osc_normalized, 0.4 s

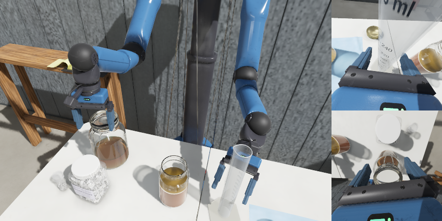R 680 -216 234, 11 2 -99, 22 -98 1, 94. L 727 228 130, 79 -22 -58, -27 -96 0, 80. Camera 1124 156 710, -75 -23 -62, -29 96 0

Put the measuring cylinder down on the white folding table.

[0.000, 0.000, 0.000, 0.000, 0.000, 0.000, -1.00, -0.325, 0.095, 0.244, 0.000, 0.000, 0.000, -0.70]
